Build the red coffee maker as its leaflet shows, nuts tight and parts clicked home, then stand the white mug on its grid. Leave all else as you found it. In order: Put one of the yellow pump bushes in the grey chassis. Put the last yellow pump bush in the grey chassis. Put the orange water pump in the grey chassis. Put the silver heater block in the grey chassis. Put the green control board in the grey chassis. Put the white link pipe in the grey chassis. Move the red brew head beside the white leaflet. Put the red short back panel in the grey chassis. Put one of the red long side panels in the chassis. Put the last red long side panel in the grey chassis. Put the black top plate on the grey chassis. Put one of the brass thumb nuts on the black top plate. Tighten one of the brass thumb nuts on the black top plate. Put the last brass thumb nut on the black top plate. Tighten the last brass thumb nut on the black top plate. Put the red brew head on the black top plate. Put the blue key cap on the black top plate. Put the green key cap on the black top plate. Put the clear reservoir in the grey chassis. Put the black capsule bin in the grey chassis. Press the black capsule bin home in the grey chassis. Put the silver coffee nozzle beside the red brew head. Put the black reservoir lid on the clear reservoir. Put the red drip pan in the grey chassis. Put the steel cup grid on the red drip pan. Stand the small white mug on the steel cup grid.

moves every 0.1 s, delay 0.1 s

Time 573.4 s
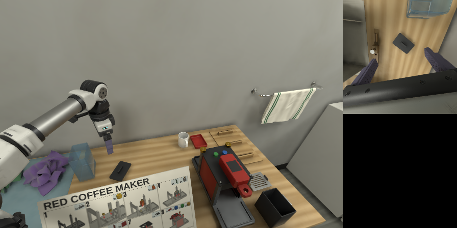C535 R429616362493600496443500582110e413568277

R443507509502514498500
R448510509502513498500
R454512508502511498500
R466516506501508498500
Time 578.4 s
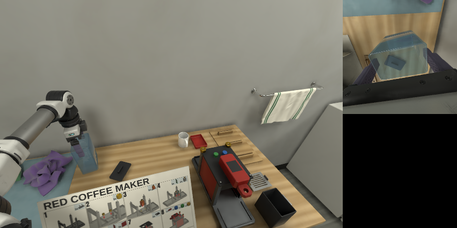C535 R404625367499600500455500589104e412575277

R559497503500479499500e503500508
R559499504500479499500e505498511
R559499504500479500500
R559498503500479500500
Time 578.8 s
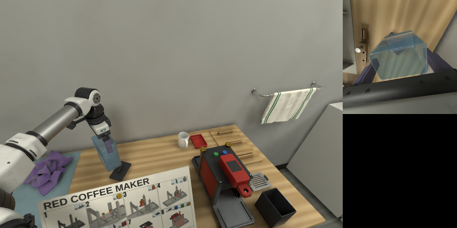C535 R429624369499600500430499571104e413574280

R559498503500479499500
R558498503500478499500
R558498504500478500500
R559499503500479500500
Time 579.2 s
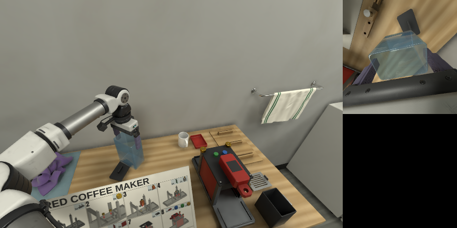C535 R455623370500600501411499545104e417572288

R559498503500479500500
R558498504500479499500
R558498504500479499500e524497529
R558499503500479500500e526498529
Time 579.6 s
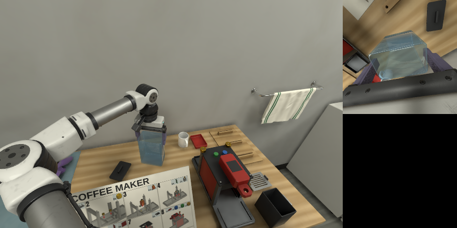C535 R483623372500600500401500511104e428569303

R558501503500479500500
R554509503500480500500
R551515504501483500500
R552513508501490500500
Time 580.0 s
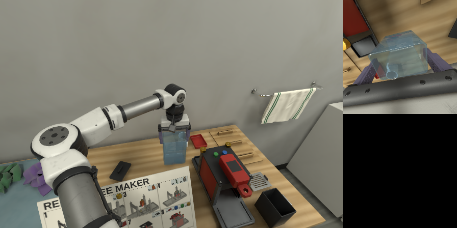C535 R505625374500600500401500484104e438568313

R554508512
R552503513
R547501511
R539500506
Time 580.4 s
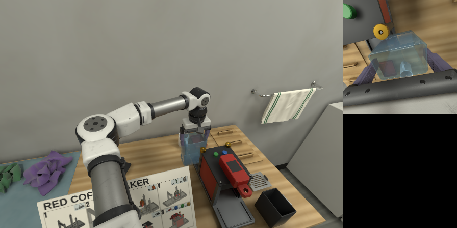C535 R528629378500600501403500475104e455570324

R532501502
R525501498
R519501496
R510500497
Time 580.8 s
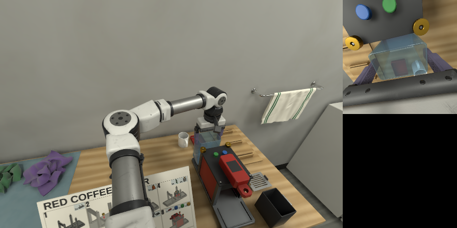C535 R543630379500600501403500475104e468570330

hold
hold
R500501499
R501502498
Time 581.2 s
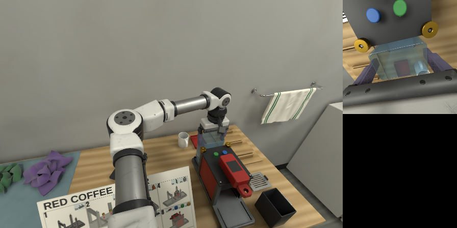C535 R545630379500600501403500475104e469570330

R500503498
R500504499
hold
hold
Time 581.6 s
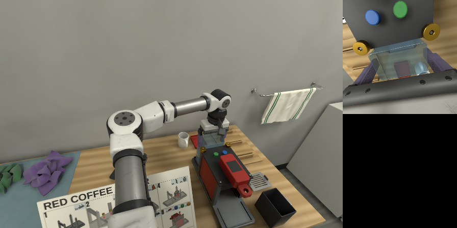C535 R545631378500600501403500475104e468571330

hold
R500501501
R500502501
R500504500
R500505500
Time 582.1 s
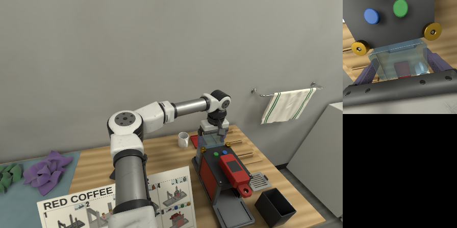C535 R545632378500600501403500475104e468571330

R500504500
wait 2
R500499500
R500496500
R500495499
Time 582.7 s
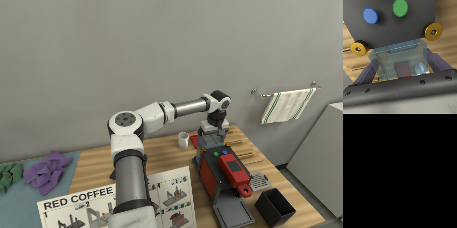C535 R545632378500600501403500475104e468571330

R500496498
hold
hold
hold
R500501500
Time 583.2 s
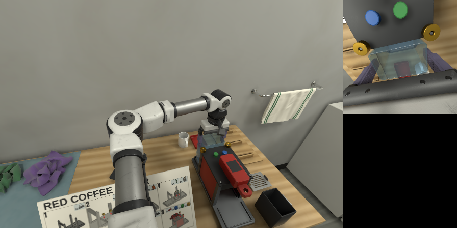C535 R545631378500600501403500475104e468571330

R501503500
R501505500
R500505500
R500504499
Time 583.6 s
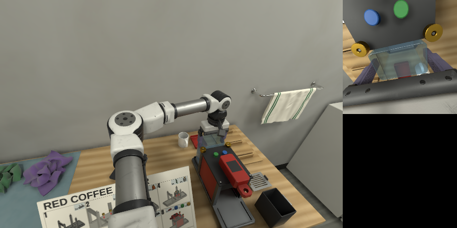C535 R545633378500600501403500475104e469571330

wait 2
R500499500
R500496500
R499495500
R498496501
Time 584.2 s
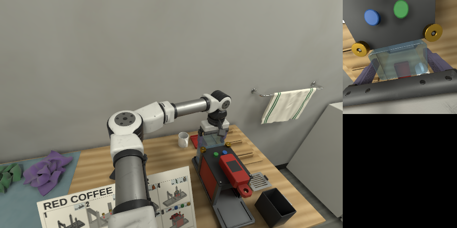C535 R545632378500600501403500475104e468571330

hold
hold
hold
R500501500
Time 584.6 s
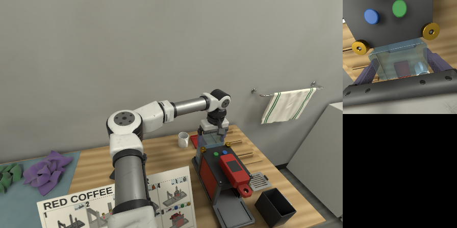C535 R545631378500600501403500475104e468571330

R500503500
R500505500
R500505499
R500504499
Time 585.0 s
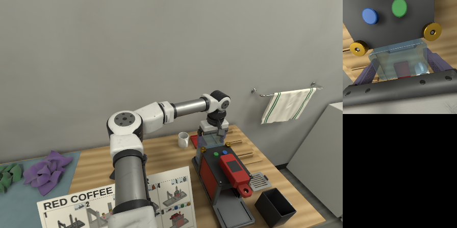C535 R545633378500600501403500475104e468571330

hold
hold
R500499500
R500496500
R500495501
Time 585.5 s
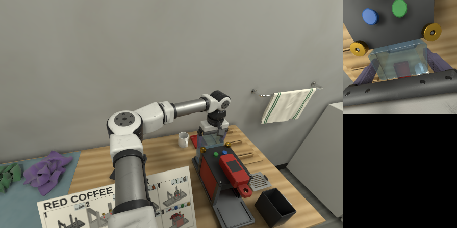C535 R545632378500600501403500475104e468571330

R501497502
hold
hold
hold
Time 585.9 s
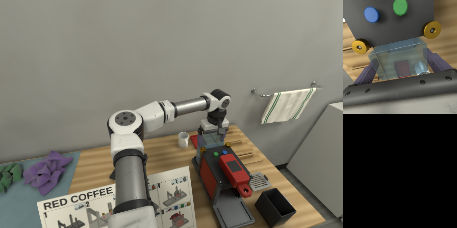C535 R545631379500600501403500475104e469571330

hold
R500500500
R500502500
R500505500
R500506500
hold
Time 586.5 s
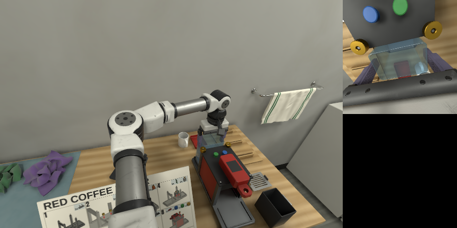C535 R545633379500600501403500475104e469571330

hold
hold
R500503499
R500506499
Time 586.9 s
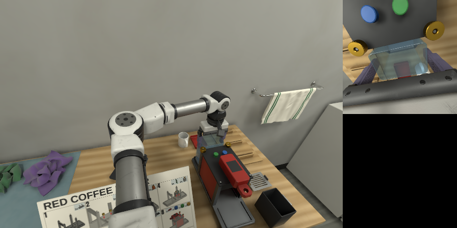C535 R545634379500600501403500475104e469572330

R500506500
R500504500
R500503500
hold
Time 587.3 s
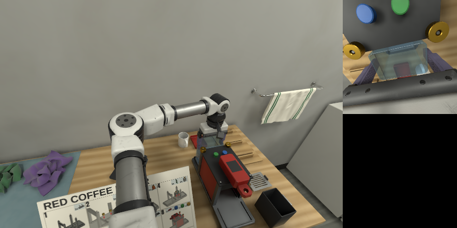C535 R545636379500600501403500475104e469573330

hold
R500501500500500500510
hold
hold
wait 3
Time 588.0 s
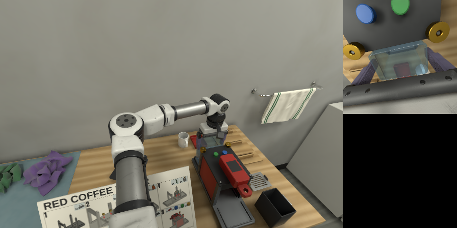C535 R545636379500600501403500475110e469573330

R500491500
R500476500e500492499
R503463497498504499500
R509457490495511499500
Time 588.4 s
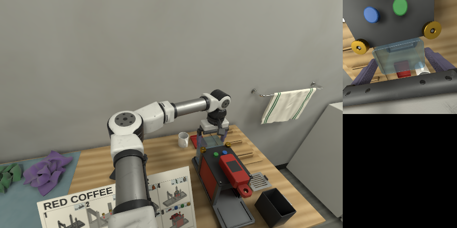C535 R546627378501600500403501477110e469570330

R520463480493519499500
R532478468491524500500
R539491460489527501500
R541497458489528501500
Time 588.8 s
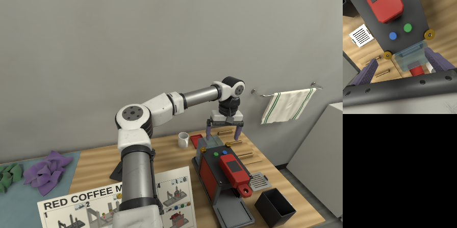C535 R558617366498599487401500511110e479567332

R540499458489527502500e542498505
R539500458489527504500e547493502
R539499458490527505500e551488498
R539499459491527506500e554490495
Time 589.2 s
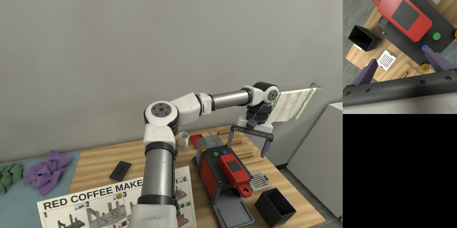C535 R575616348485596475414500550110e499564333

R538500460491527507500e558489490
R538501461492527507500e559492486
R537505462493527508500e561498482
R536513464494527509500e562502477
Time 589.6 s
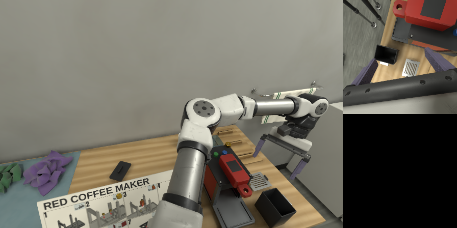C535 R590616333467591473437500578110e518561329

R530524470495526509500e558503474
R520533480496524508500e548506476
R511536489497517506500e533511483
R505533495499508503500
